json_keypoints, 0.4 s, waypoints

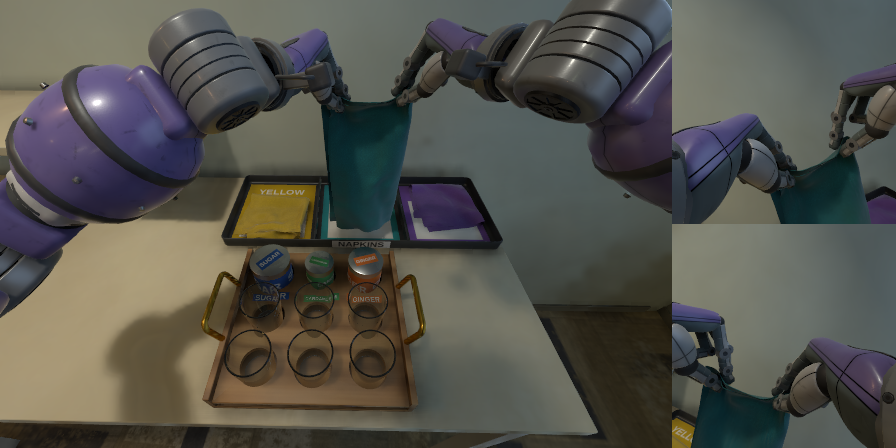R 591 -97 1141, 51 38 -78, 83 2 55, 0, tips 14 37 125, 23 50 125, 7 51 126, -10 43 56. L 593 -4 1131, 48 -44 -76, -83 5 -55, 0, tips 14 -36 125, 24 -47 125, 7 -49 126, -10 -43 56. Base. Head 0 46. Camera 173 0 1295, 70 0 -72, 0 -100 0
{"right": {"points": [530.4, -142.6, 1233.7, 582.7, -97.5, 1135.1, 599.4, -97.1, 1146.2], "thumb": [14.4, 37.3, 125.2], "index": [23.4, 49.5, 125.4], "middle": [7.2, 50.7, 126.1], "ring": [-10.0, 43.0, 55.6]}, "left": {"points": [535.8, 49.2, 1222.0, 584.9, -3.4, 1125.5, 601.6, -4.3, 1136.5], "thumb": [13.6, -36.3, 125.5], "index": [23.6, -47.0, 124.6], "middle": [7.1, -48.6, 126.3], "ring": [-10.0, -42.8, 55.6]}, "base": [0.0, 0.0, 0.000], "head": [0.001, 0.799]}

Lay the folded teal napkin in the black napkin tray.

{"right": {"points": [629.6, -147.5, 1110.4, 686.7, -102.4, 1014.4, 702.8, -102.0, 1026.3], "thumb": [16.6, 53.1, 119.8], "index": [21.4, 42.4, 123.4], "middle": [5.9, 42.8, 121.7], "ring": [-10.0, 42.6, 55.6]}, "left": {"points": [635.0, 44.5, 1099.2, 688.9, -7.5, 1004.9, 704.9, -8.6, 1016.8], "thumb": [16.7, -53.8, 119.8], "index": [22.1, -41.9, 122.4], "middle": [5.8, -41.7, 122.6], "ring": [-9.9, -42.2, 55.9]}, "base": [-0.1, 0.2, 0.000]}
